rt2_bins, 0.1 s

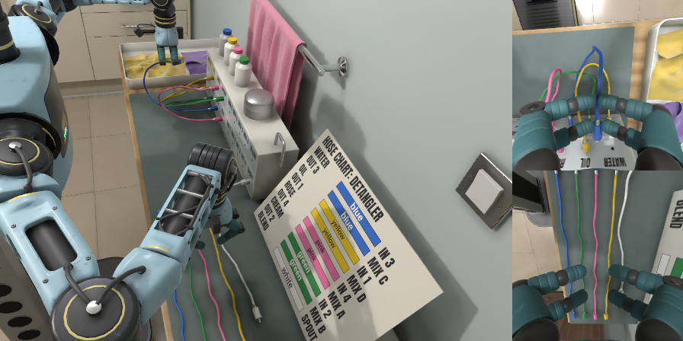R 362 -261 907, 0 0 -100, 100 0 0, 24, tips 19 -20 109, 19 20 109, -19 20 109, -19 -20 109. L 403 382 948, -1 -1 -100, 9 100 -1, 1, tips 19 8 109, 19 -9 109, -19 -12 108, -19 13 109. Base. Camera 224 -723 1590, 31 65 -69, 93 -34 10

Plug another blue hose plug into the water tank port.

0 128 128 128 128 128 128 200 128 128 128 128 128 128 128 128 128 128 128 128 134 130 121 128 130 130 255 128 128 128 128 128 128 128 128 128 128 128 128 128 128 128
